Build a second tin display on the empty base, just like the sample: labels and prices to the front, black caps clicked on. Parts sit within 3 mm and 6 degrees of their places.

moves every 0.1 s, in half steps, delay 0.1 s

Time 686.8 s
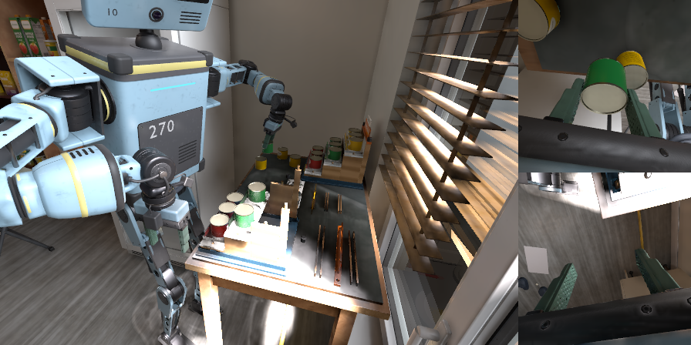C527 R445614367500600500596500471077e385550320 L510609525475596512454499411053e491537582

L503464372496524499500
L499464371496526499500
L493466371496526499500e599510392
L488468372497526497500e591502381
L486468373497528497500e580500369
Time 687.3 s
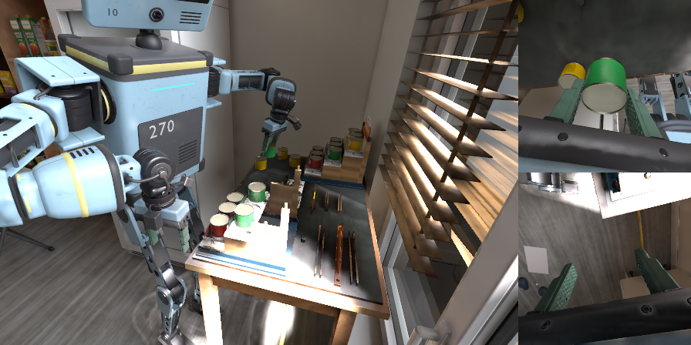C527 R445614367500600500596500471077e385550320 L509599490480597515435498424053e519541555

L484464372497530495500e567496362
L483462374500530494500e555490356
L482462376500528494500e539484353
L481464375502526494500e522482351
L477468374503522497500e507478353
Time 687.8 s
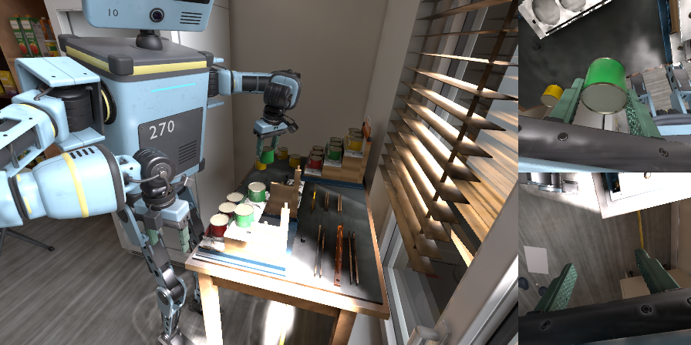C527 R445614367500600500596500471077e385551320 L505590456489598519417502445053e532538516

L475476373503518497500e491460356
L473488373503514499500e479464360
L473496373503510499500e467480365
L472512377503508499500e458500372
L473522385503506499500
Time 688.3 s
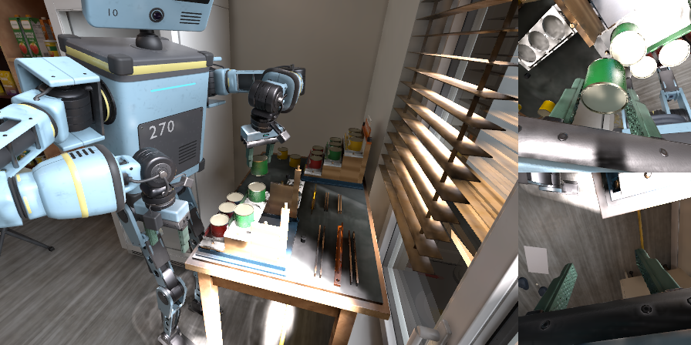C527 R445614367500600500596500471077e385551320 L498586422494597525410506457053e525532478

L479528411501504496500
L487526439
L493516470499502497500
hold
L502502501
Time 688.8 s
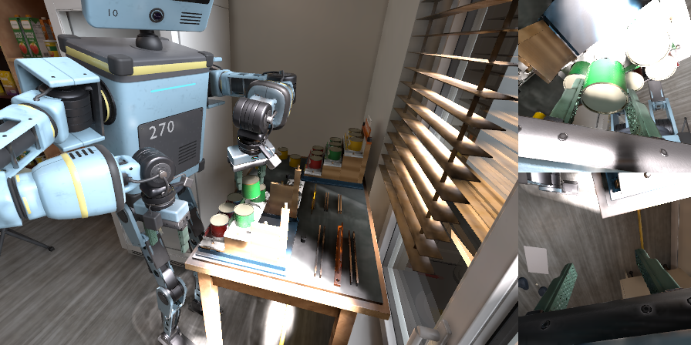C527 R445614367500600500596500471077e385551320 L494591404497596526409508460053e517535463

hold
hold
hold
L501520503
L501538503500498500500
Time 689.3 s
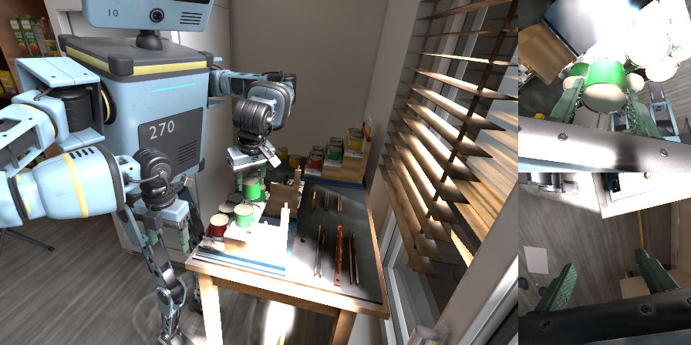C527 R445614367500600500596500471077e385551320 L494593404497597526409508460053e517536464

L502546501
L503540499
L500530500
L497518501
L497510501499500502500
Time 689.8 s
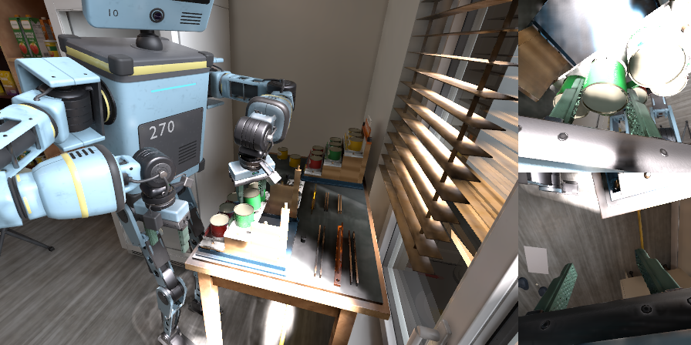C527 R445614367500600500596500471077e385551320 L494602405497597526409508459053e517541464

L497508501501500504500
L500506500501500509500
L501508498503500511500
L501508498504500512500
L501508498503500509500
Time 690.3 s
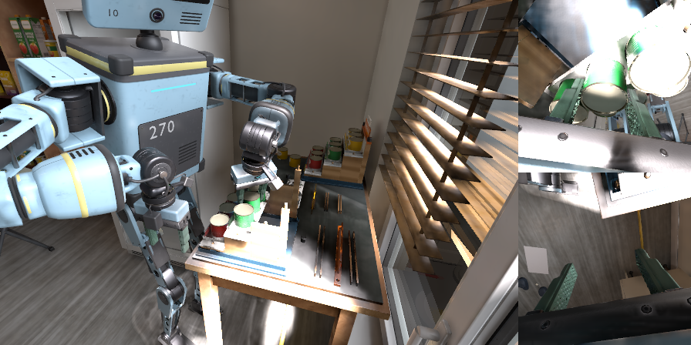C527 R445614367500600500596500471077e385551320 L494604405489595528409502459053e517544464

L500506500
hold
hold
L500502500502500501510
L500502500502500501508
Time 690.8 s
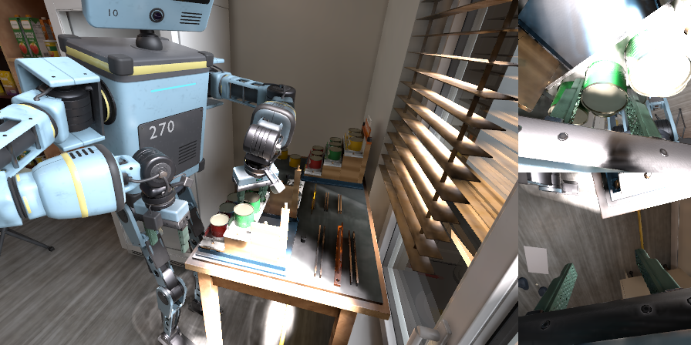C527 R445614367500600500596500471077e385551320 L494605404488595528409500459057e517545464

hold
hold
L502482501e501484503
L500450500e503466503
L504440508498502499500
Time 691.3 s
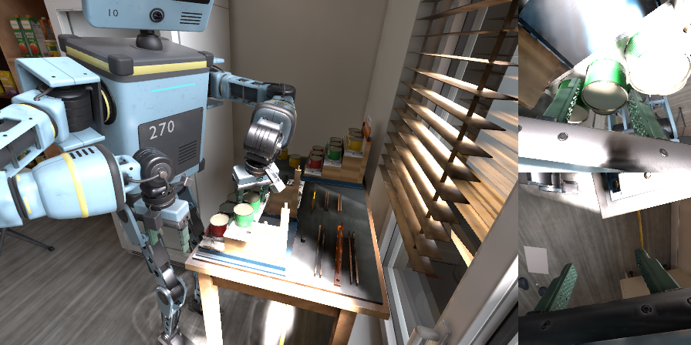C527 R445614367500600500596500471077e385550320 L494600404488595529409500459061e517541464

L512462521497504501500
L528480543495510503500
L542486569491518501500
L555490588487524500516
L564496599483530501500e545492623
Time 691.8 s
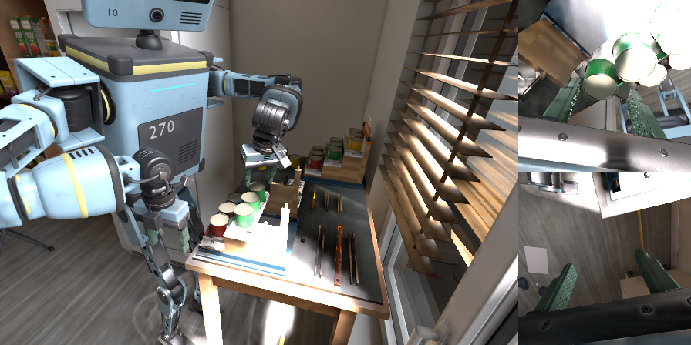C527 R445614367500600500596500471077e385551320 L503594419490597523404497472062e526538480

L566508600483534501500e536496630
L564522598483536501500e524508630
L561538594484536499500e510520628
L559550594484536497500e500524625
L556560591486532497500e490524617
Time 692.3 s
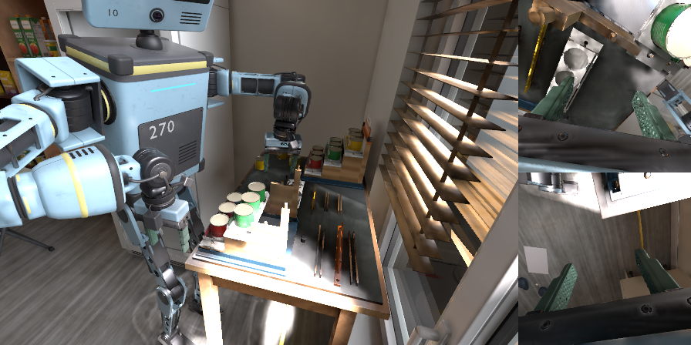C527 R445614367500600500596500471077e385550320 L520601445496600509400496505077e532541516

L555568588491528497500
L555568582491524495500
L550574576492520497500
L544564565492514497500
L532548549495508496500
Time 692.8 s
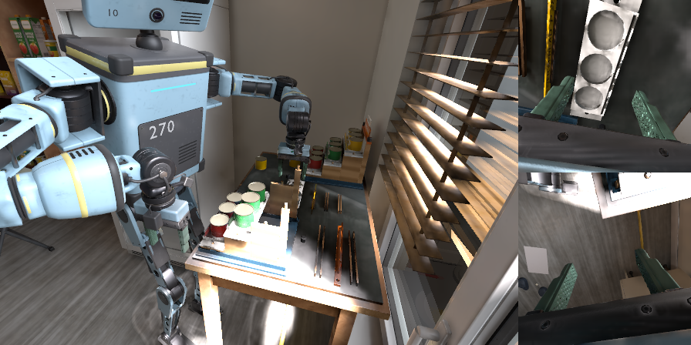C527 R445614367500600500596500471077e385551320 L533619466499600501404499526077e526548540

R500500500 L520530530499504497500
hold
L502502501500500500500
hold
hold
L499520497
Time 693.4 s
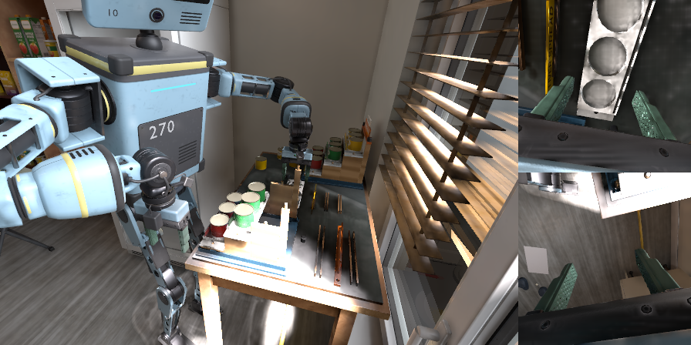C527 R445614367500600500596500471077e385551320 L536623470500600500404500528077e524549543

L497540497
L499548497e502514488
L500542500
L500530500
L500520500
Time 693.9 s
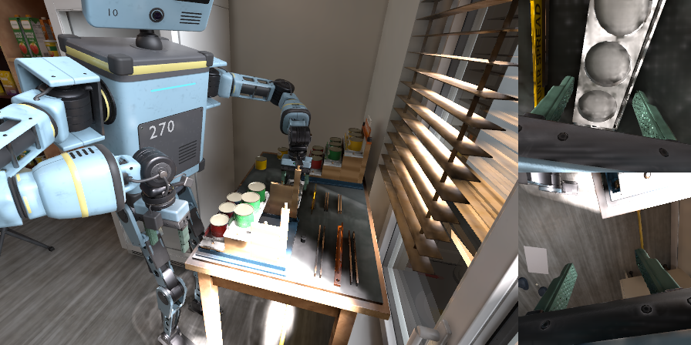C527 R445614367500600500596500471077e385551320 L536633469500600500404500528077e525552541

L500508500
hold
L500500500
L500500500500500500460
L500500500500500500460
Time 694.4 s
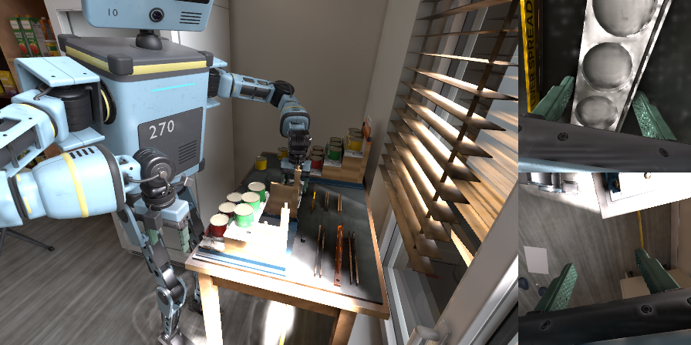C527 R445614367500600500596500471077e385550320 L536635469500600500404500528072e525553540

L500500500500500500460
L500500500500500500490
L500498500500500500490
L500488500500500500490
L500474500
L500458500
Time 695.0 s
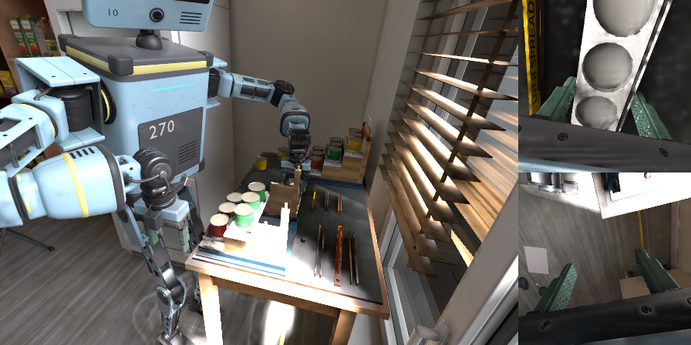C527 R445614367500600500596500471077e385551320 L536632470500600500404500528070e525552541

L500452500
L500468500
L500490500
hold
L501498498
